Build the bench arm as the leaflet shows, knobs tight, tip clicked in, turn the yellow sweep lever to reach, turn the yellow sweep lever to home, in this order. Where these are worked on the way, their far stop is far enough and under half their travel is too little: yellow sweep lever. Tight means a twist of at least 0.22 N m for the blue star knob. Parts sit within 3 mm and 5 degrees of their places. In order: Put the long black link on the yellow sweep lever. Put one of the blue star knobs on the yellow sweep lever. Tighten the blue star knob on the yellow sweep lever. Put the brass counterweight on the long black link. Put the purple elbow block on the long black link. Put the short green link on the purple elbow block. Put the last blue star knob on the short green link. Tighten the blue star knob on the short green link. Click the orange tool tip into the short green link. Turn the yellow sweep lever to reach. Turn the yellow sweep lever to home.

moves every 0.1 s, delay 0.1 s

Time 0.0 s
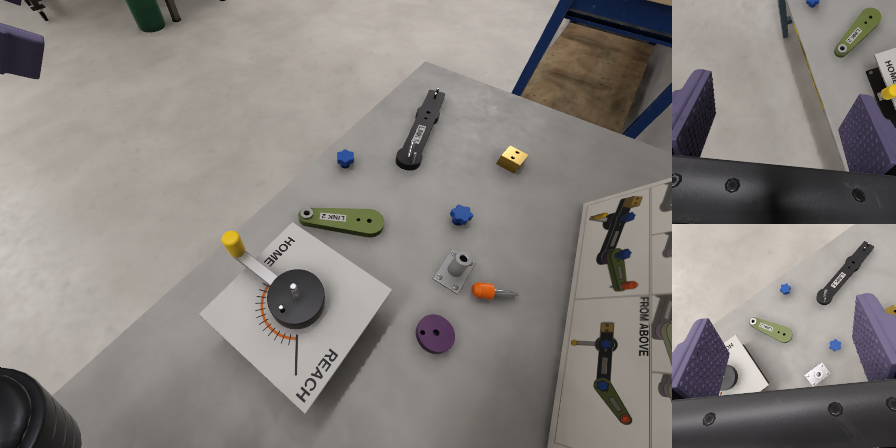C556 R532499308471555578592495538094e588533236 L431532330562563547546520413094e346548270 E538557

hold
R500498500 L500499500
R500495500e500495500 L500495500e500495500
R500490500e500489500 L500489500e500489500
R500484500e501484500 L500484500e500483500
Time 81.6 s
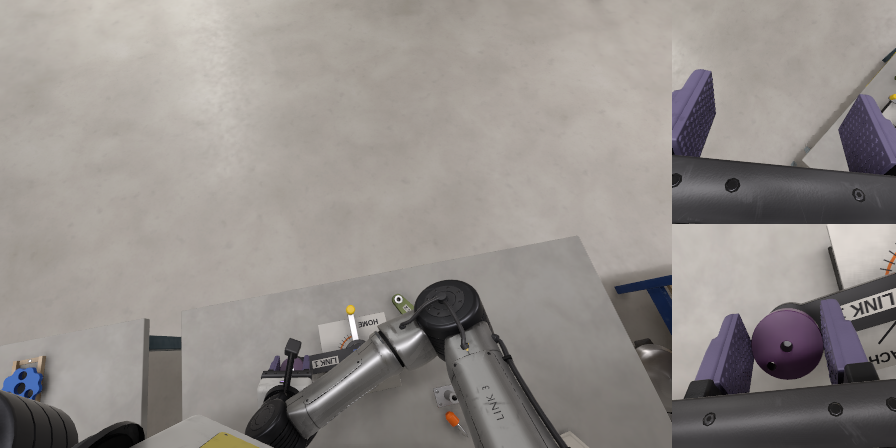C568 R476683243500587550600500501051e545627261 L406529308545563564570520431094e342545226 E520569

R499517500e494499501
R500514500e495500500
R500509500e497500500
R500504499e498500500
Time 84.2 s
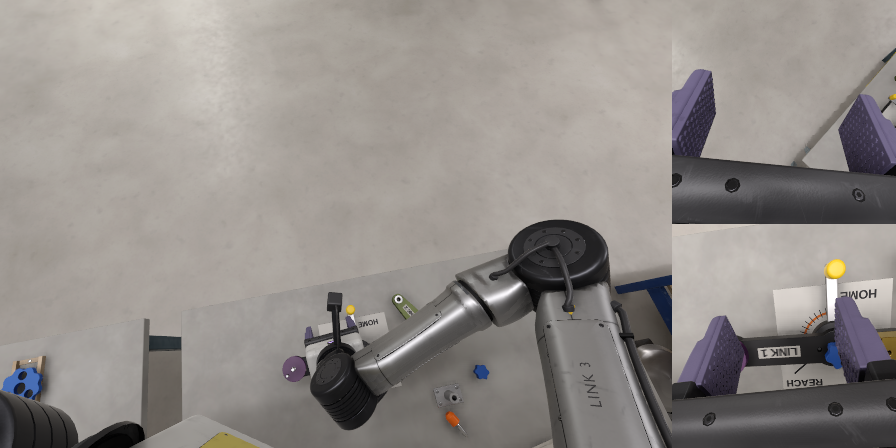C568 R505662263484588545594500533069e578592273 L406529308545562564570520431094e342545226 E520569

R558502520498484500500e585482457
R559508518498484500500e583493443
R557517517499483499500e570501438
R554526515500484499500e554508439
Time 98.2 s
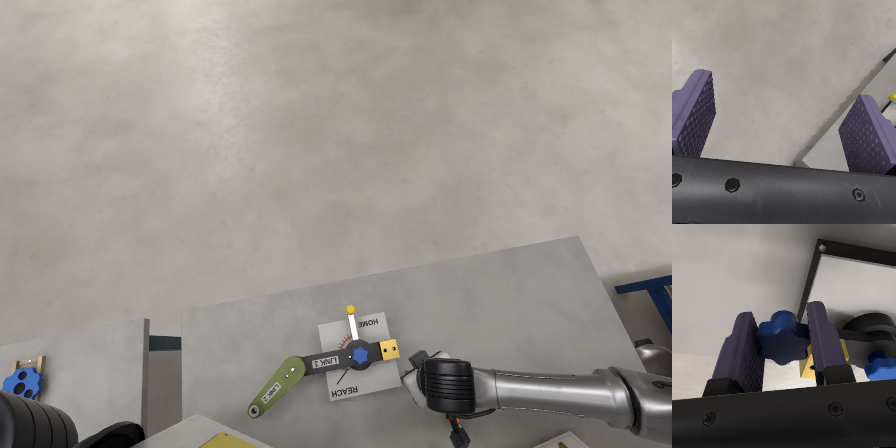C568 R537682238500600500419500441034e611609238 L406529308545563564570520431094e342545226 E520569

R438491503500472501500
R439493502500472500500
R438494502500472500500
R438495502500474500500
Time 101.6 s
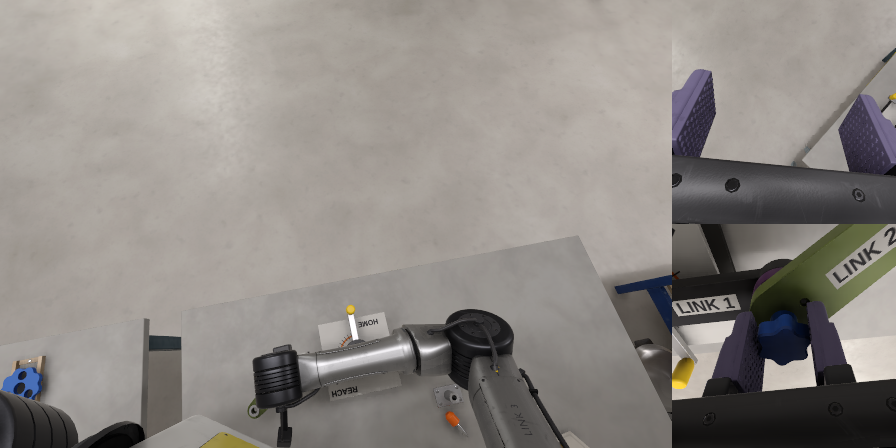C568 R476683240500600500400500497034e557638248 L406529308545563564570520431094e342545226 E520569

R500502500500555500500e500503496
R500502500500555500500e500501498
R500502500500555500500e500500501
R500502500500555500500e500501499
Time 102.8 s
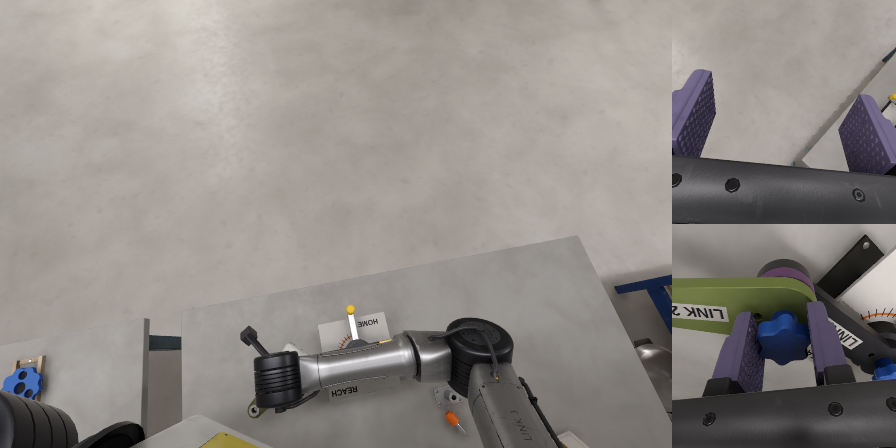C568 R476683240500600500568500574034e557639247 L406529308545563564570520431094e342546226 E520569

R499502501500555500500e500499502
R500502501500554500500e500502497
R500502501500555500500e501503496
R500502501500555500500e500501499
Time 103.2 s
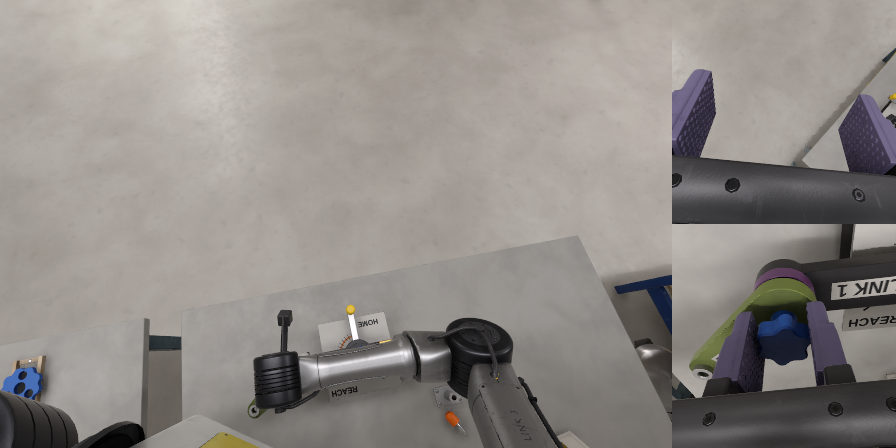C568 R476683240500600500600500505034e557640246 L406529308545563564570520431094e342545226 E520569

R500502501500555500500e500499502
R500502501500555500500e500501498
R500502501500551500514
R500502501500533500511
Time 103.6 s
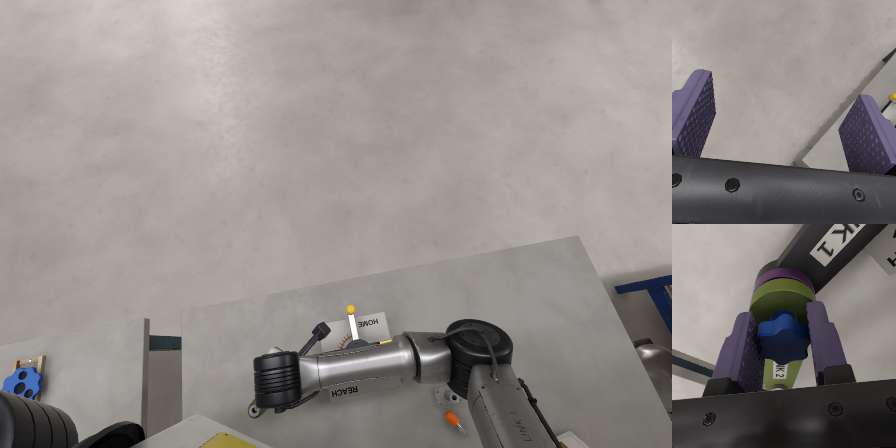C568 R476683240500600500574500433034e557641244 L406529308545563564570520431094e342545226 E520569

R500502501500514500500
hold
R500500500
hold
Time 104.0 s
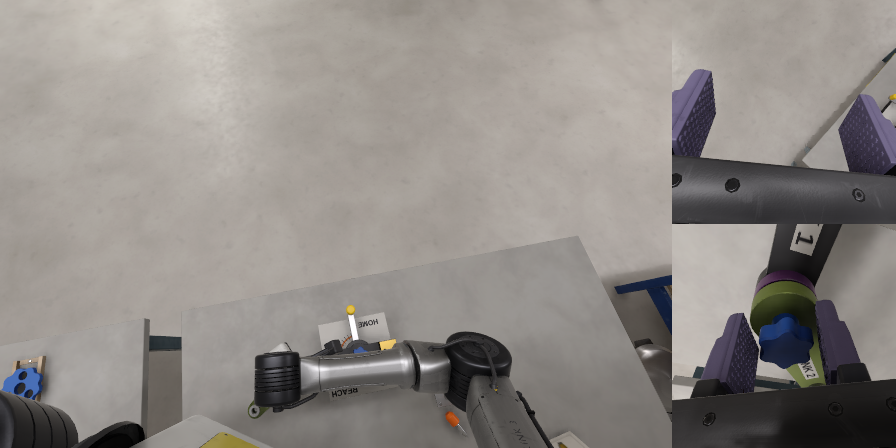C568 R476684240500600500559500419045e557643241 L406529308545563564570520431094e342545226 E520569

hold
hold
R500500500500478500500e500488518
R500500500500456500500
R500499502500446500500
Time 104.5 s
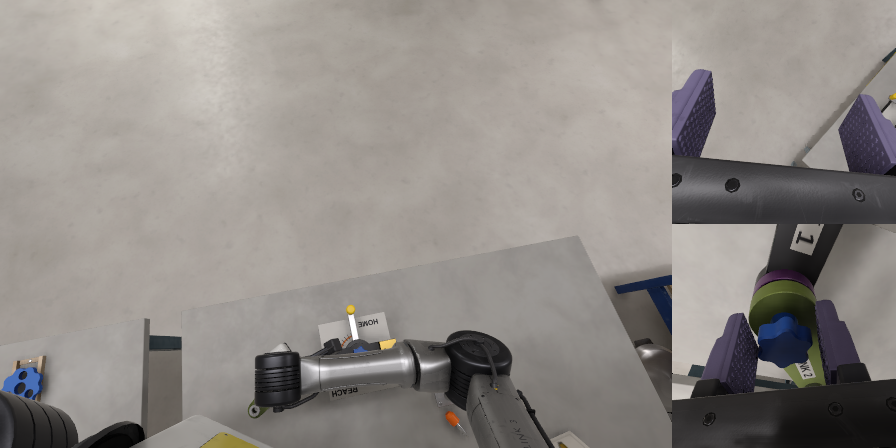C568 R476683240500600500574500433045e557638248 L406529308545563564570520431094e342545226 E520569

R500500499500446500500
R500500499500446500500e493470531
R500500500499446500500
R500500501499446500500
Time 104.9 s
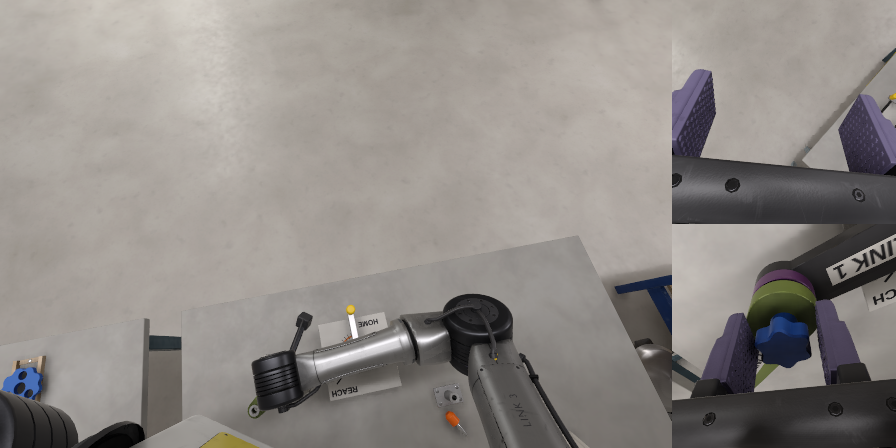C568 R476683240500600500600500506045e554627261 L406529308545563564570520431094e342545226 E520569

R500500500499446500500
R500499500500446500500
R500499501500446500500e493484512
R500500500500447500500e499496503
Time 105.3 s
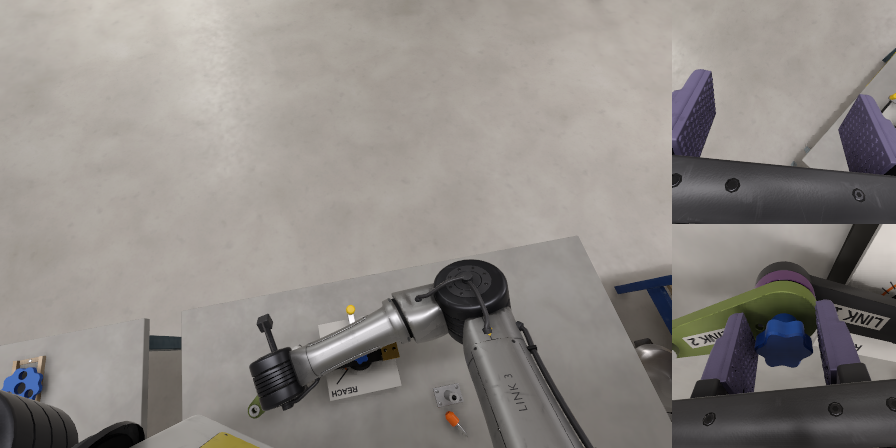C568 R476683240500600500567499575045e549617269 L406529308545562564570520431094e342546226 E520569

R501500499499447500500e502501499
R500500500500446500500e502502499
R500500500500446500500e501502499
R500500499500446500500e499498502
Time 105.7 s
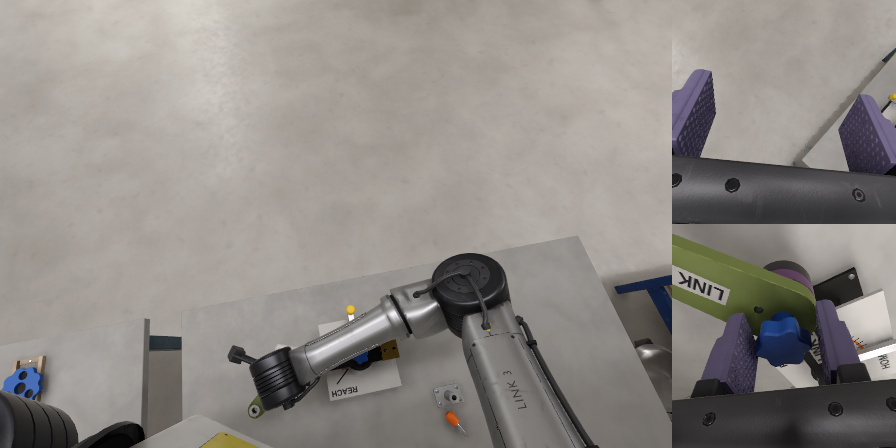C568 R476683240500600500495500600045e550617268 L406529308545562564570520431094e342545226 E520569

R500500500500446500500e500498501
R500500501500446500500e500499501
R500500500499446500500e501500500
R500500500500446500500e501502499
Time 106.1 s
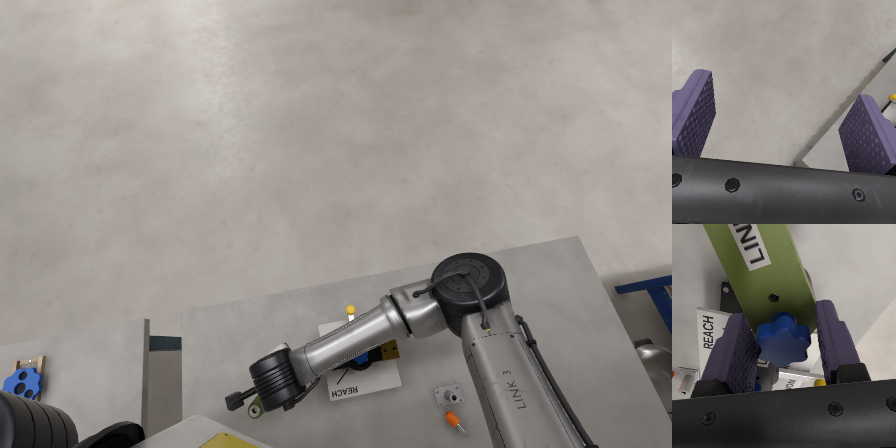C568 R476683240500600500426500567045e549616269 L406529308545563564570520431094e342545226 E520569

R500500500500446500500e501501499
R500500500500445500500e499498501
R500500501500445500500e499498501
R500500500500446500500e500500500
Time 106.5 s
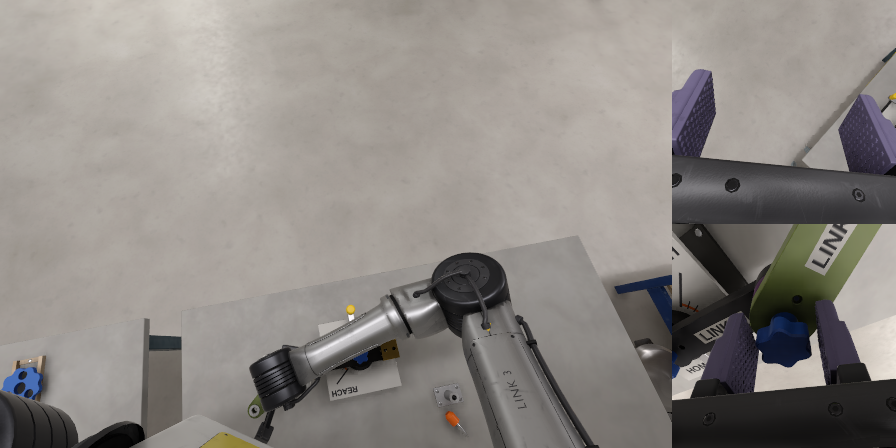C568 R476683240500600500401500485045e549616269 L406529308545562564570520431094e342545226 E520569

R500500499500446500500e500501499
R500500500500446500500e501502499
R500500500500446500500e501501499
R500500500500446500500e496494504
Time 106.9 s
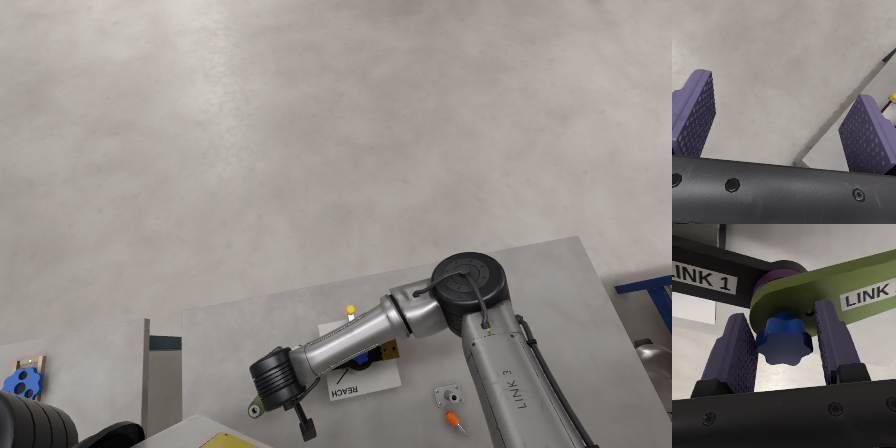C568 R476683240500600500433500426045e550616269 L406529308545562564570520431094e342545226 E520569

R500500500500449500500
R500500501500467500500
hold
R500500499
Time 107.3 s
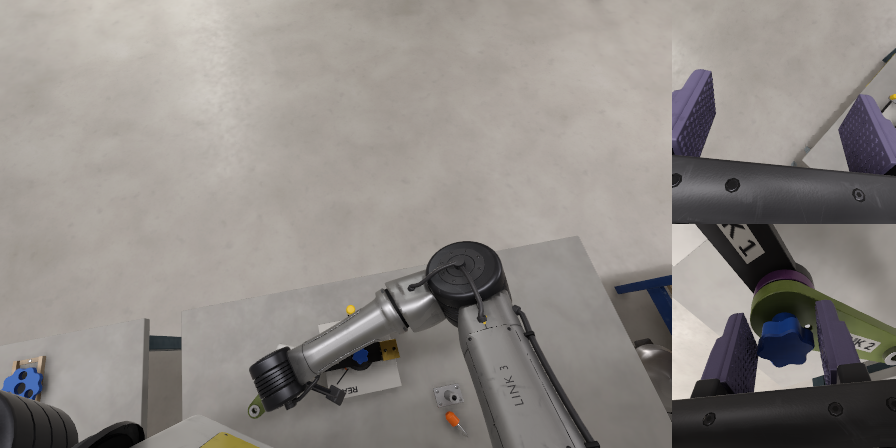C568 R476683240500600500485500401045e547611272 L406529308545562564570520431094e342545226 E520569

R500500499500500500480
hold
hold
hold
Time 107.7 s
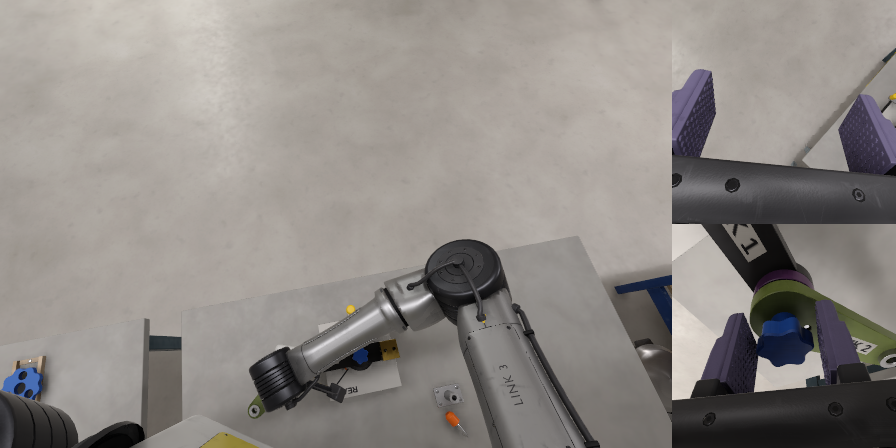C568 R476683240500600500486500401045e546611272 L406529308545563564570520431094e342545226 E520569

hold
hold
hold
hold
R500500501500504500500
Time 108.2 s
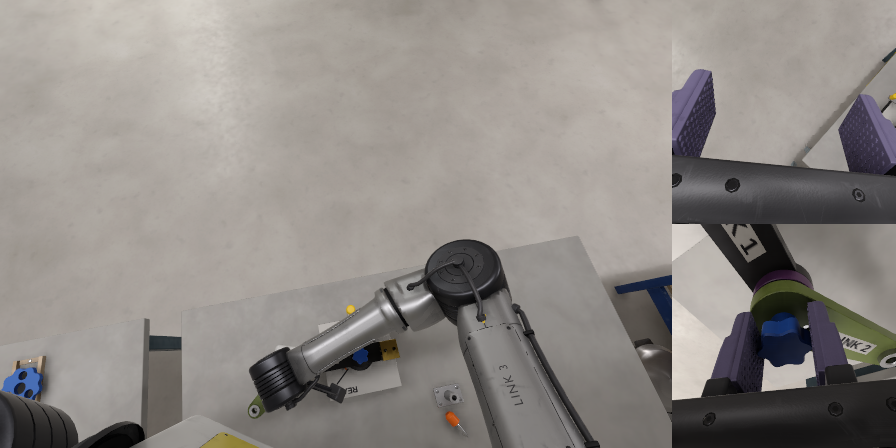C568 R476683240500600500486500401035e546611272 L406529308545563564570520431094e342545226 E520569

R500500501500524500500e509516490
R499500501500545500500
R499500501500556500500
R499500501500557500500e516533475
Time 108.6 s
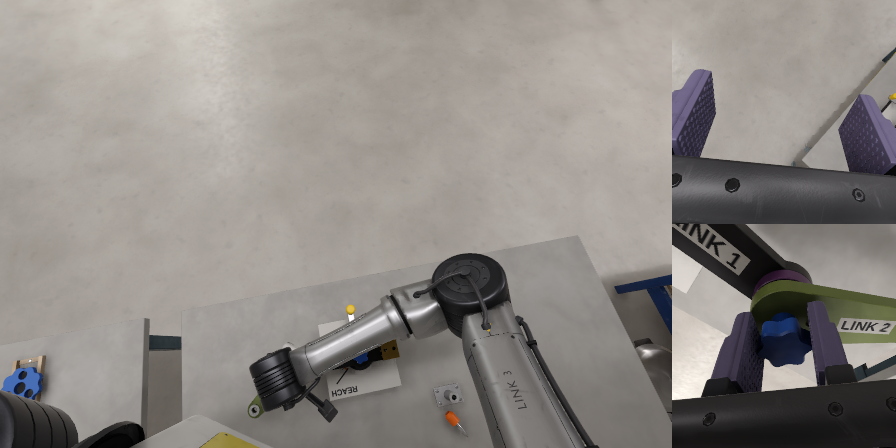C568 R476683240500600500437500422035e551620266 L406529308545563564570520431094e342545226 E520569

R500500501500557500500
R500500501500558500500
R500500501500558500500e509531468
R500500501500558500500
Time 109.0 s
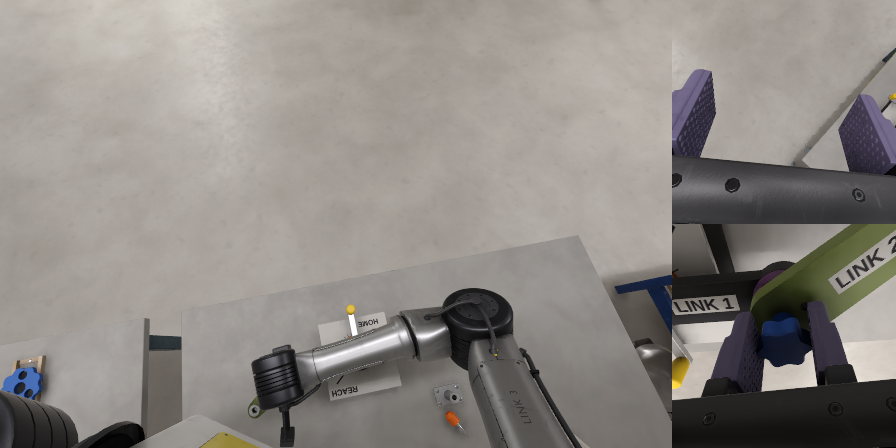C568 R476683240500600500400500505035e556633254 L406529308545563564570520431094e342545226 E520569

R500500501500558500500e504523473
R500500501500557500500e502511486
R500500501500557500500e501503496
R500500501500558500500e500500500
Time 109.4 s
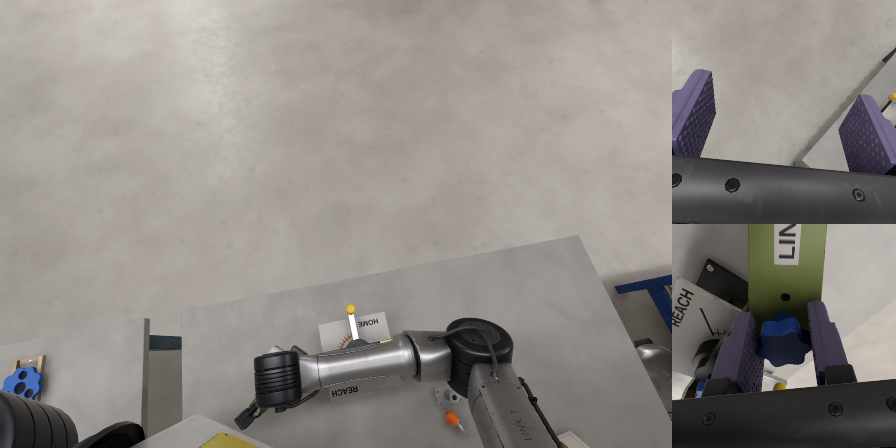C568 R476683240500600500429500570035e557639247 L406529308545563564570520431094e342545226 E520569

R500500501500558500500e500500501
R500500501500557500500e500499501
R500500501500557500500e500499500
R500500501500557500500e500499500
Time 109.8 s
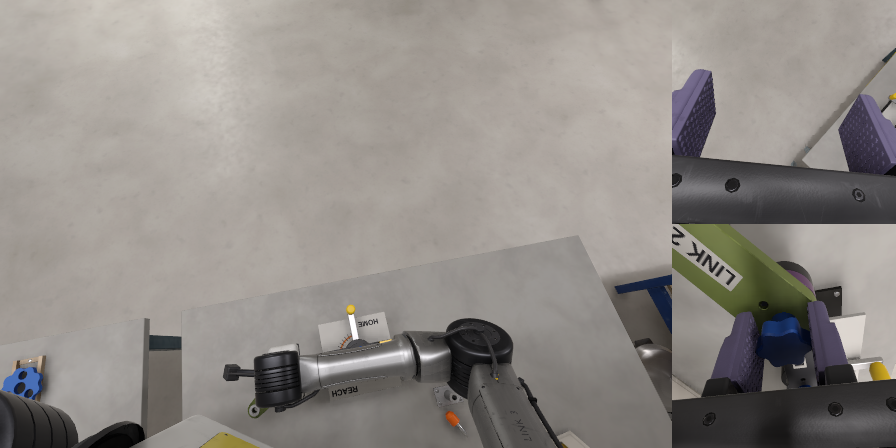C568 R476683240500600500504500600035e557639247 L406529308545563564570520431094e342545226 E520569

R500500501500558500500e500500501
R500500500500558500500e500500501
R500500500500558500500e500500501
R500500500500557500500e500499500
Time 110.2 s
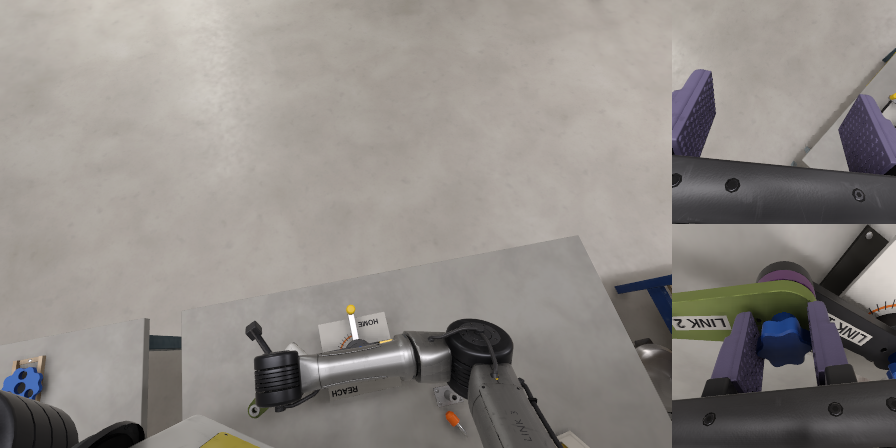C568 R476683240500600500583500556035e557639246 L406529308545563564570520431094e342545226 E520569

R500500500500557500500e500499500
R500500500500558500500e500500500
R500500500500558500500e500500501
R500500500500558500500e500500500
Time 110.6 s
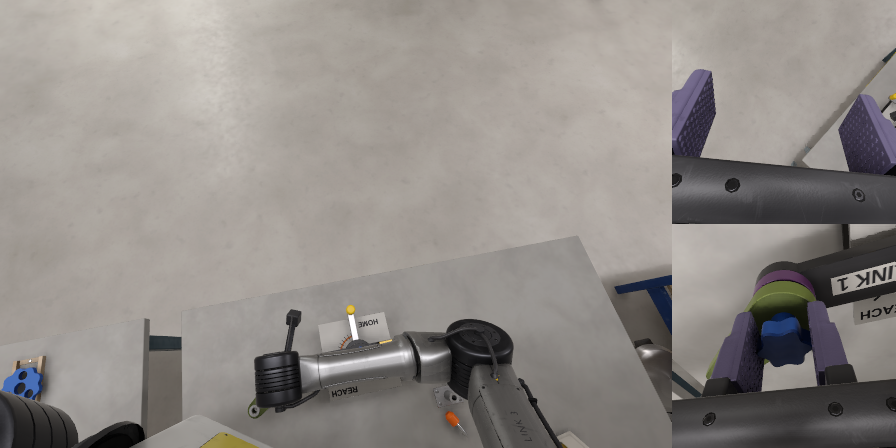C568 R476683240500600500599500486035e557639246 L406529308545563564570520431094e342545226 E520569

R500499500500558500500e500506492
R500499500500558500500
R500499500500557500500
R500499500500554500514
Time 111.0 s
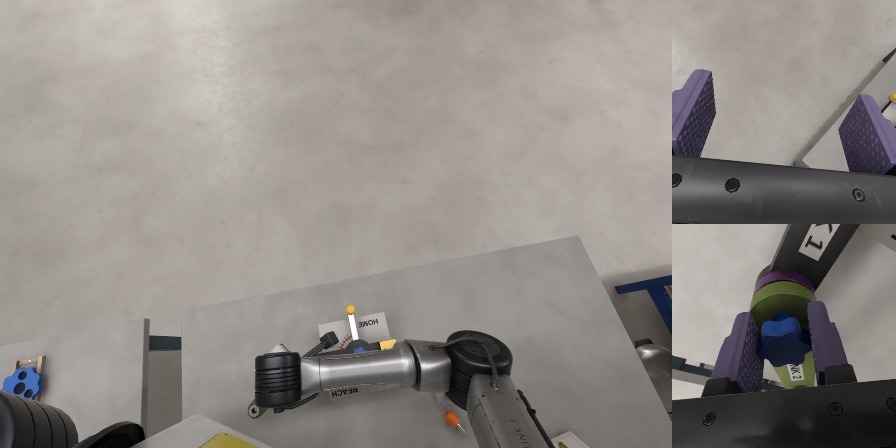C568 R476683240500600500556500417035e557645238 L406529308545563564570520431094e342545226 E520569

R500499500500535500510e497512478
hold
hold
hold
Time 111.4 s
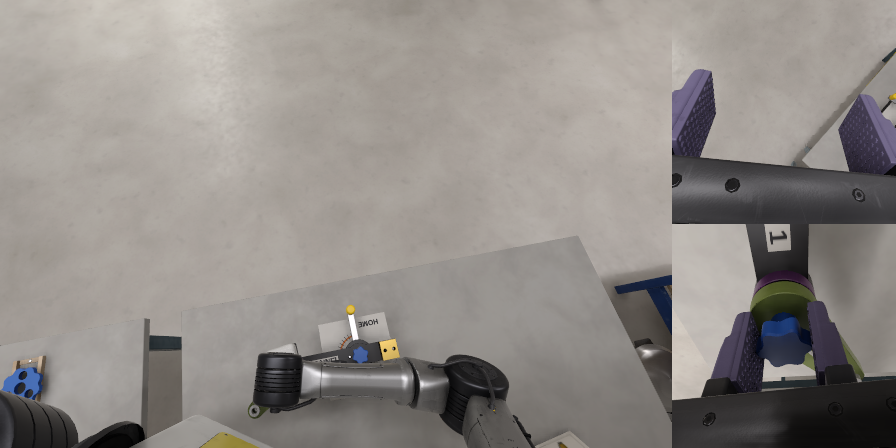C568 R476683240500600500528500404045e556649232 L406529308545563564570520431094e342545226 E520569

hold
hold
hold
R500500500500477500500
R499500500500455500500
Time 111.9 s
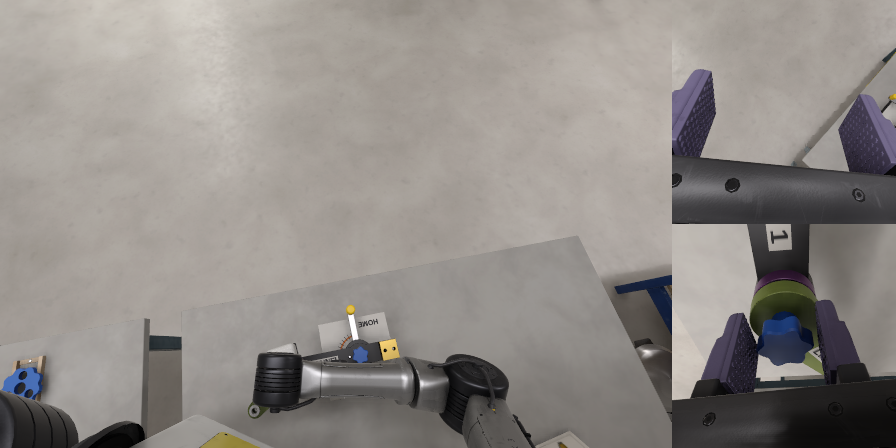C568 R476683240500600500539500408045e557647234 L406529308545563564570520431094e342545226 E520569

R500500502500444500500
R500500501500443500500
R500500500500444500500e498472537
R500500500500444500500
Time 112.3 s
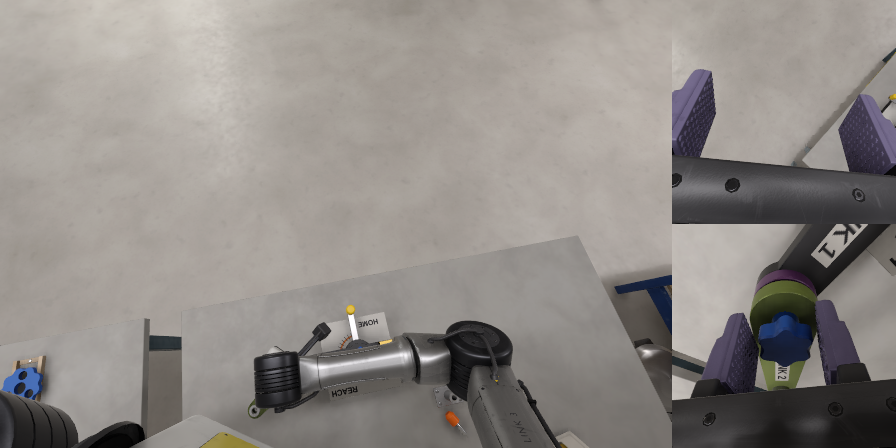C568 R476683240500600501594500465045e557637250 L406529308545563564570520431094e342545226 E520569

R500500500499444500500
R500499500499444500500
R501499500500444500500e489468529
R500499500500444500500
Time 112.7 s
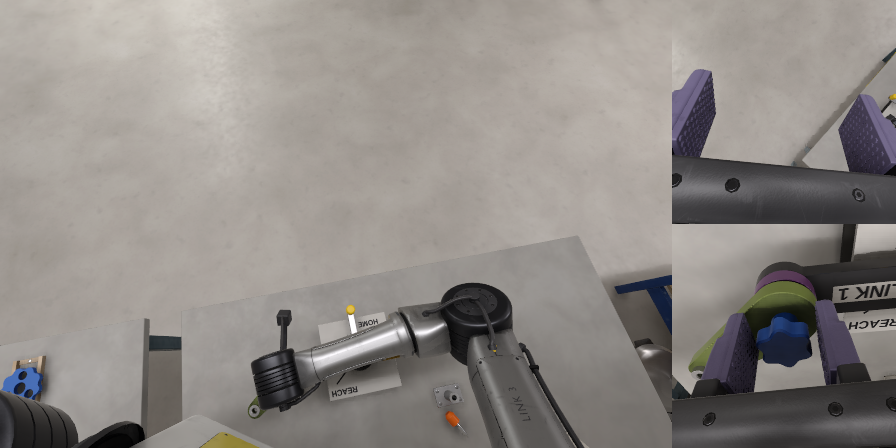C568 R476683240500600500590500544045e553624262 L406529308545563564570520431094e342545226 E520569

R500500500500443500500
R500500501500444500500e491482513
R500500500499444500500e498494504
R500500499499444500500e502502499
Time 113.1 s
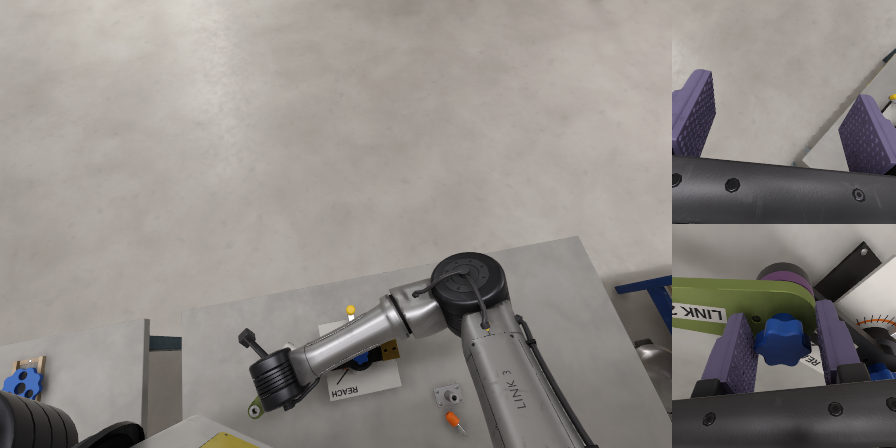C568 R476683240500600500529500596045e549616269 L406529308545563564570520431094e342545226 E520569

R500500500500443500500e502503498
R500500500500443500500e501501500
R500500500500444500500e501501499
R500500501500444500500e500498501
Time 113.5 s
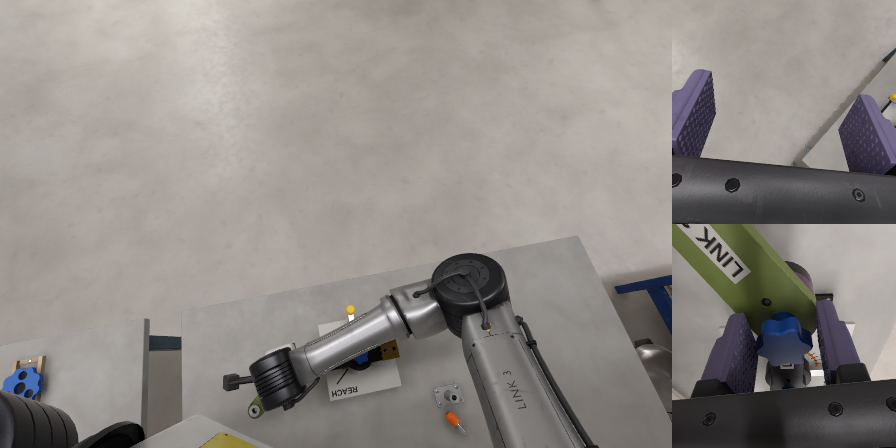C568 R476683240500600500450500586045e550617268 L406529308545563564570520431094e342545226 E520569

R500500500500444500500e500499501
R500500500500443500500e499498502
R500500500500443500500e500499501
R500500500500444500500e501501499
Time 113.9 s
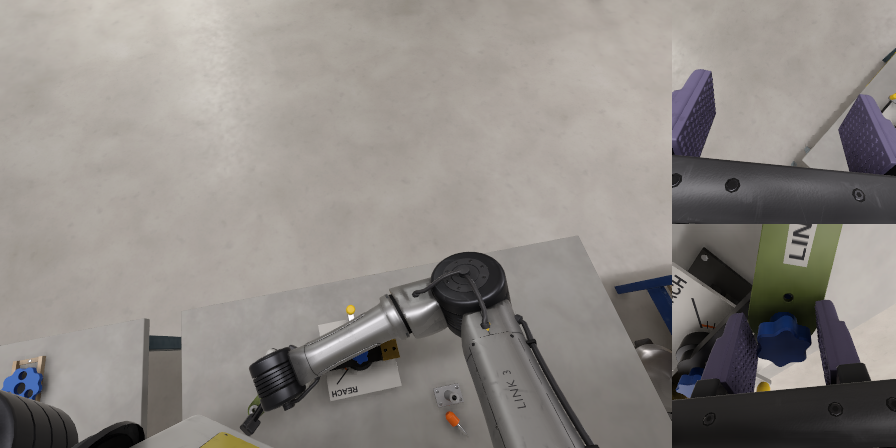C568 R476683240500600500402500522045e549616269 L406529308545563564570520431094e342545226 E520569

R500500500500444500500e501501500
R500500500500443500500e501501499
R500500500500443500500e502502498
R500500500500444500500e500499500
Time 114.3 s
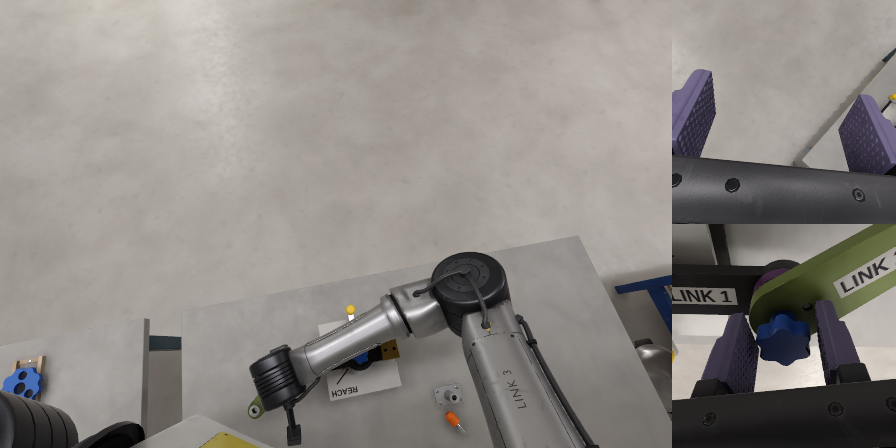C568 R476684240500600500417500444045e550617268 L406529308545562564570520431094e342546226 E520569

R500500500500444500500e499499501
R500499501500447500500e500500501
R500500500500466500500
R500500500500487500500
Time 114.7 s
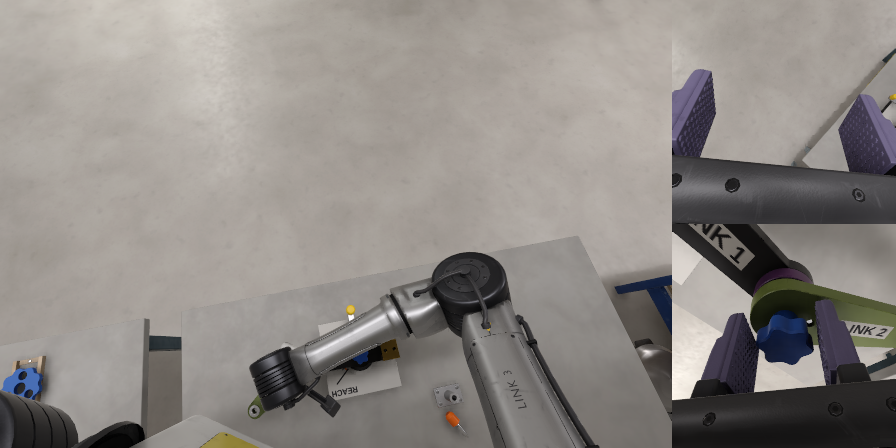C568 R476683240500600500471500404045e549616269 L406529308545563564570520431094e342545226 E520569

hold
R500500499500500500480
hold
R500500500
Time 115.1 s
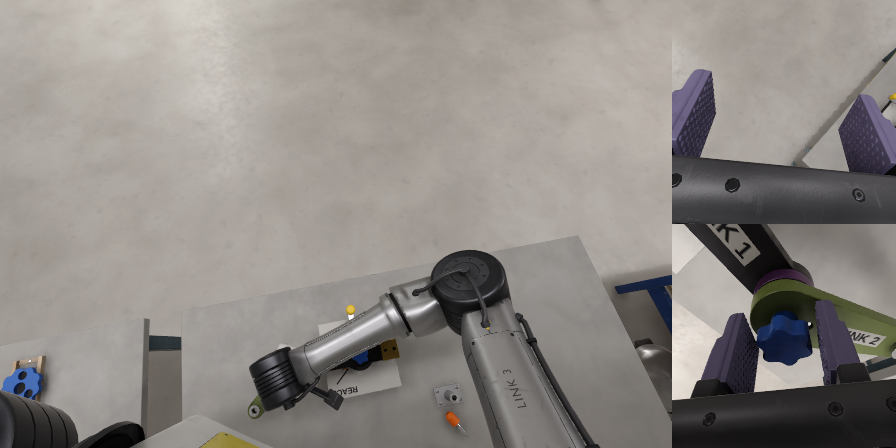C568 R476683240500600500474500404044e549616269 L406529308545563564570520431094e342545226 E520569

hold
hold
hold
R500500501500504500500
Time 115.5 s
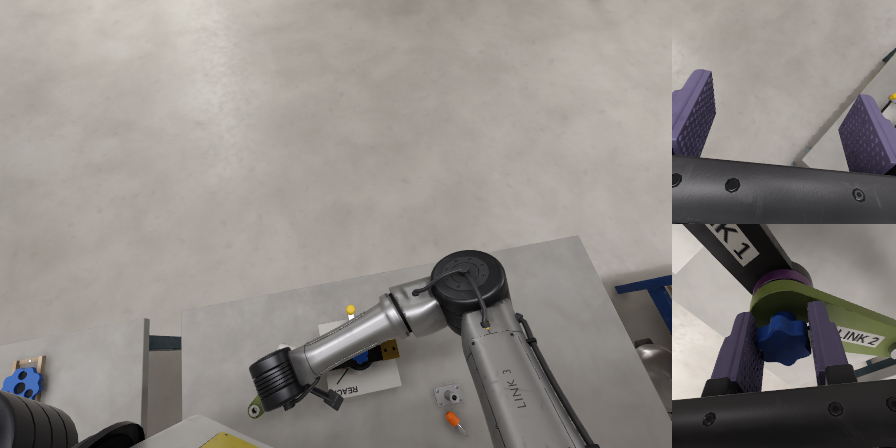C568 R476683240500600500474500404035e549615269 L406529308545563564570520431094e342545226 E520569

R500500500500523500500e508515489
R500500500500544500500
R500500500500556500500e515532474
R500500500500558500500
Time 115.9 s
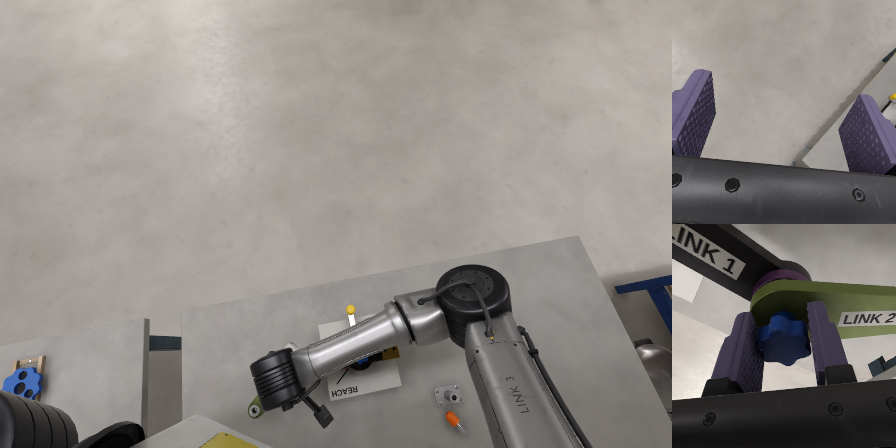C568 R476683240500600500428500430035e553625262 L406529308545563564570520431094e342545226 E520569

R500500500500557500500e511532469
R500500500500558500500
R500500500500558500500
R500500500500557500500e503519477
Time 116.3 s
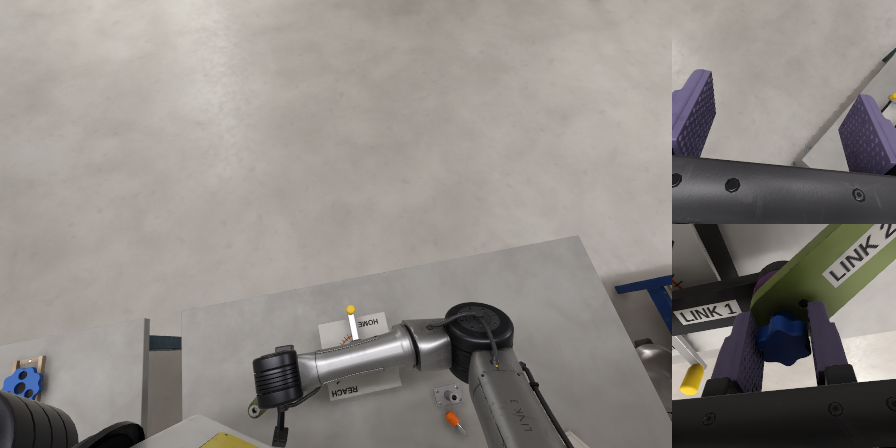C568 R476683240500600500400500506035e557637249 L406529308545563564570520431094e342545226 E520569

R500500500500558500500e501509489
R500500500500557500500e500502497
R500500500500557500500e500500500
R500500500500558500500e500500500
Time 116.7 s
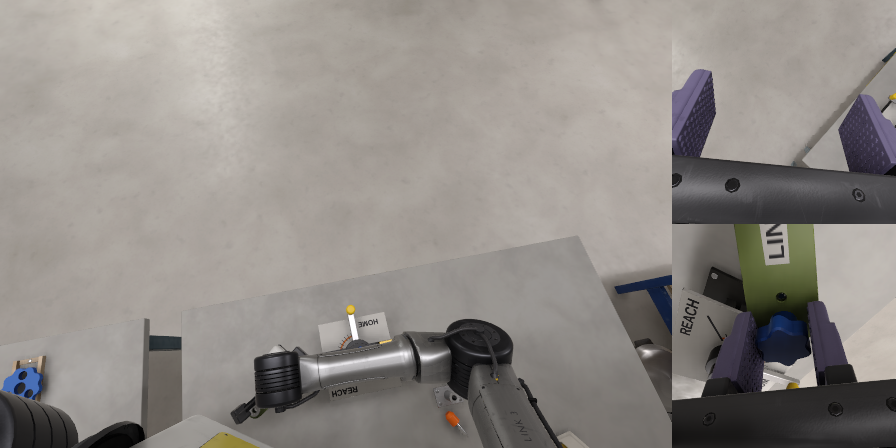C568 R476684240500600500438500578035e557640246 L406529308545563564570520431094e342545226 E520569

R500500500500558500500e500500501
R500500500500558500500e500500500
R500500500500557500500e500500500
R500500500500558500500e500500500
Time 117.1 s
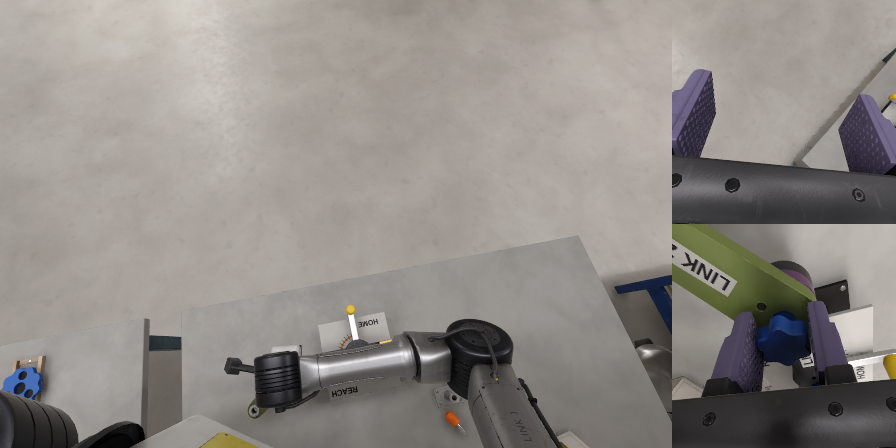C568 R476683240500600500526500597035e557640246 L406529308545563564570520431094e342545226 E520569

R500500501500558500500e500500500
R500499501500557500500e500500500
R500499501500557500500e500500500
R500499501500558500500e500500500
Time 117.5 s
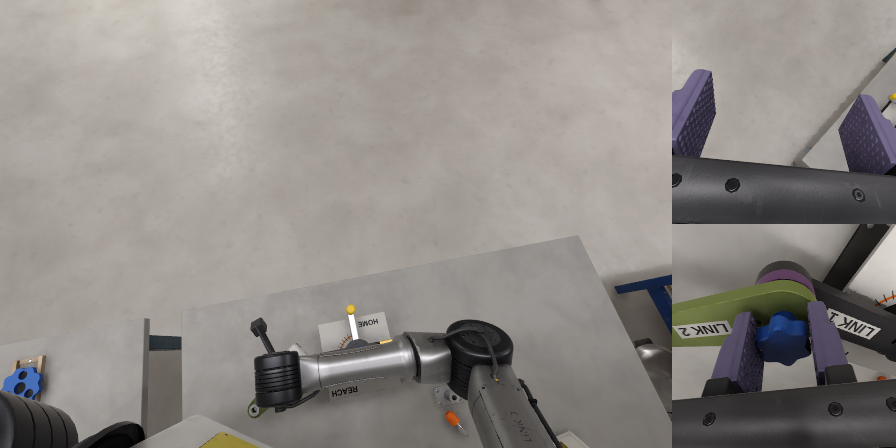C568 R476683240500600500584500555035e557640246 L406529308545563564570520431094e342545226 E520569

R500499501500558500500e500499500
R500499501500558500500e500499501
R500499501500558500500e500500501
R500499501500558500500e500501500
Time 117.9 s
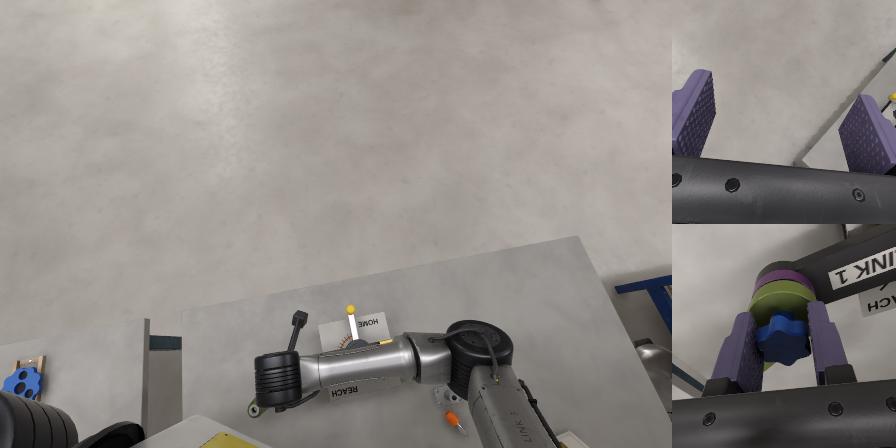C568 R476683240500600500597500474035e557640246 L406529308545563564570520431094e342545226 E520569

R500499501500558500500e500509488
R500499501500557500500
R500499501500558500500
R500499501500554500514
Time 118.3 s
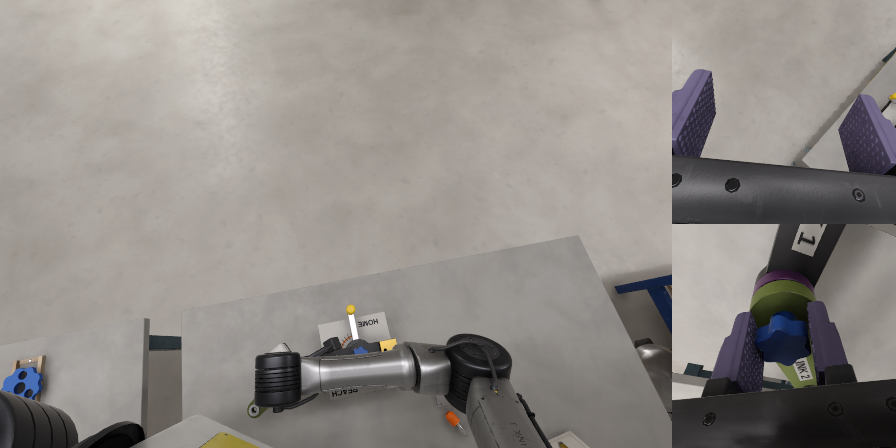C568 R476683240500600500546500411035e557646236 L406529308545563564570520431094e342545226 E520569

R500499501500535500510e497512478
hold
hold
hold
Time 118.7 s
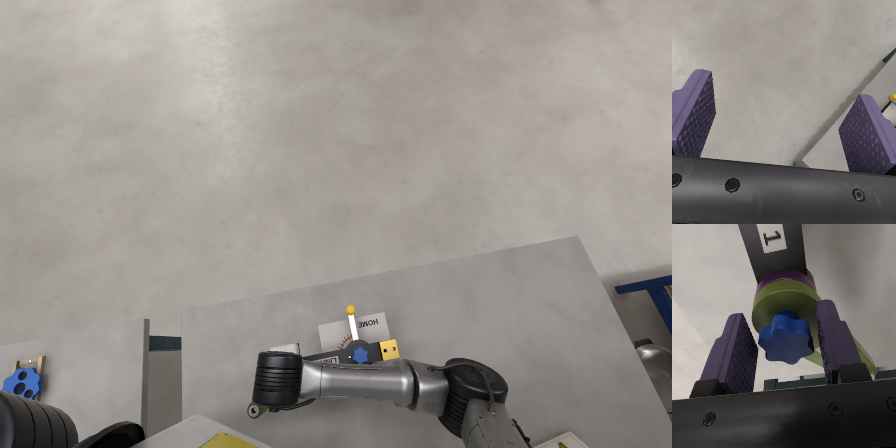C568 R476683240500600500516500401045e556649231 L406529308545562564570520431094e342545226 E520569

hold
R500500500500500500500
hold
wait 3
R500500500500477500500
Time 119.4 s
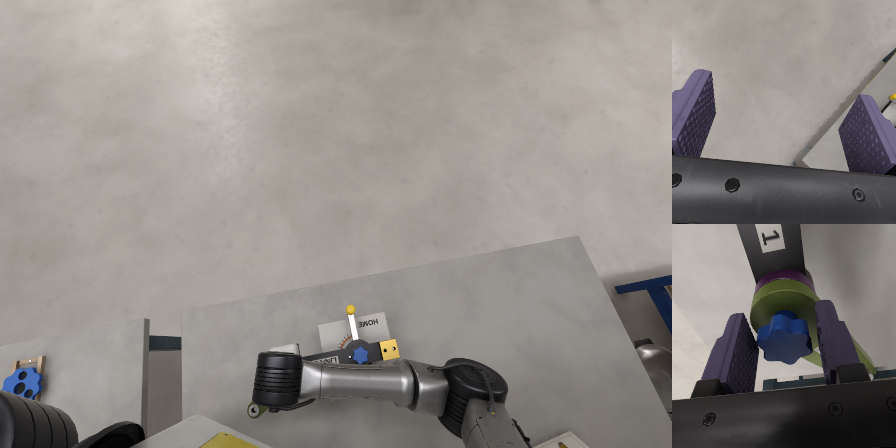C568 R476683240500600500517500401045e556649231 L406529308545563564570520431094e342545226 E520569

R500500500500454500500
R500500501500443500500
R500500500500443500500
R500500500500443500500e498471538
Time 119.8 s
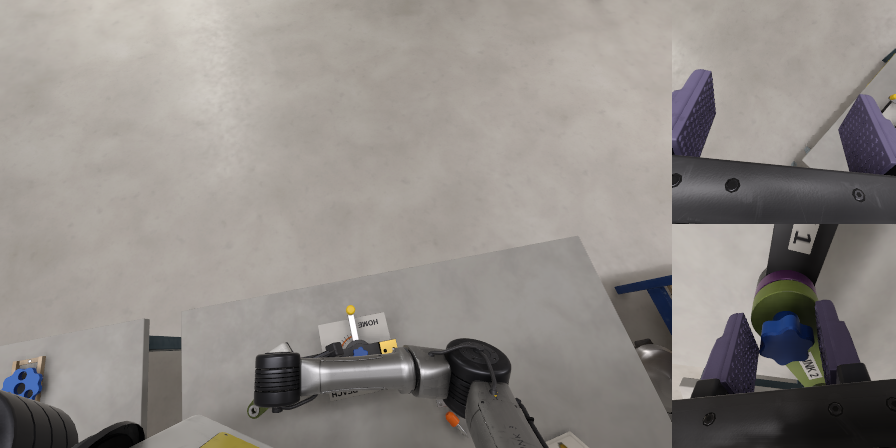C568 R476683240500600500572500430045e557641244 L406529308545563564570520431094e342545226 E520569

R500499500500442500500
R500499500499442500500
R500500499499443500500
R500500500500443500500e489468530
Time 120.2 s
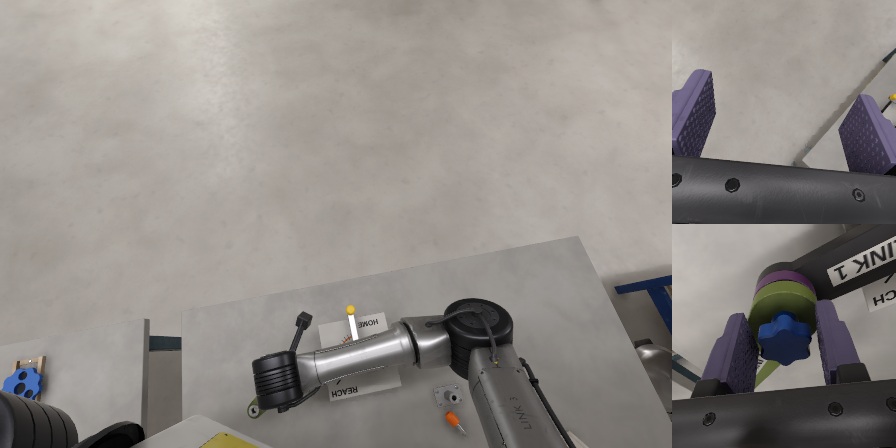C568 R476684240500600500599500516045e555629259 L406529308545563564570520431094e342545226 E520569

R500500501500443500500
R500499501500443500500
R500500500499443500500e491480515
R500500500499443500500e497493505
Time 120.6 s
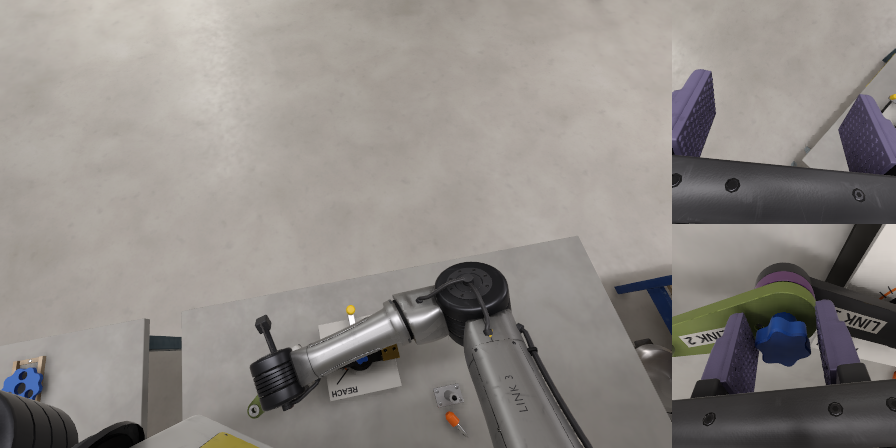C568 R476683240500600500563500578045e550617268 L406529308545563564570520431094e342546226 E520569

R500500499500443500500e501502499
R501499500500442500500e501500500
R500500500500443500500e501500500
R500500501500443500500e499497502
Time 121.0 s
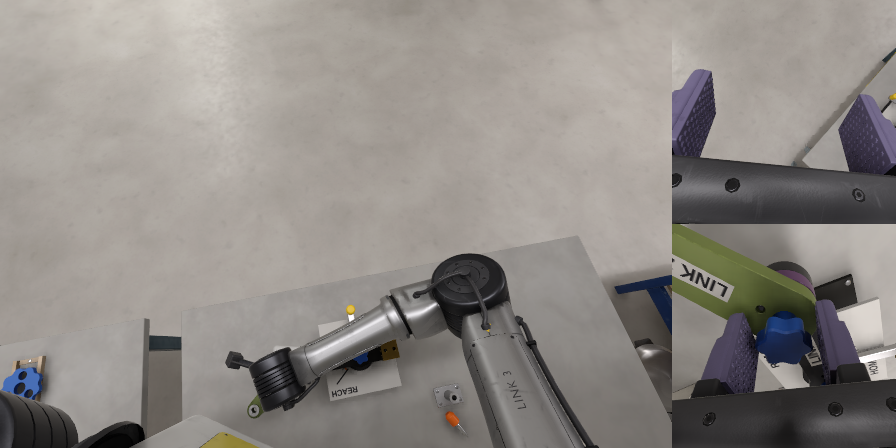C568 R476683240500600500485500599045e550616269 L406529308545563564570520431094e342545226 E520569

R500500499500443500500e500499501
R500500500500442500500e501501499
R500500500500442500500e501501499
R500500500500442500500e500500500
